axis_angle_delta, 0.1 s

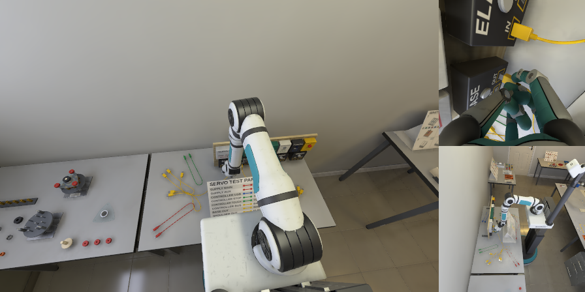R 560 30 867, 46 -3 -89, -70 60 -38, 20, tips 0 32 89, 13 -6 145, -1 -9 125, -8 11 145, 17 5 104. Base. Camera 15 177 1876, 59 -9 -80, -14 -99 0

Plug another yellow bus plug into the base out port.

position: 0.6 0.0 0.2; rotation: -0.01 -0.99 -0.13 0.3; gripper: 1.9; thumb: 0.0 -0.3 1.1; index: -1.8 0.8 -1.2; middle: -1.1 -0.8 -1.7; ring: 1.2 -1.5 -1.2; little: 0.3 0.1 -1.1
base: 0.0 0.0 0.0
